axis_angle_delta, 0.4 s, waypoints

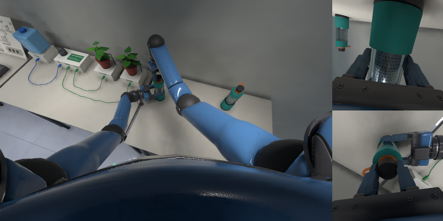R 630 2 224, 0 0 -100, -44 90 0, 38. L 630 5 96, 37 -90 -21, 92 38 -1, 66. Base. Camera 92 -4 850, 44 -3 -90, -7 -100 0

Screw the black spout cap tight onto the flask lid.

right position: 0.2 0.0 -0.2; rotation: 0.00 -0.01 -1.00 30.9; gripper: 3.0
left position: 0.0 0.0 0.0; rotation: 0.99 0.14 -0.03 0.8; gripper: 5.6
base: 0.0 0.0 0.1
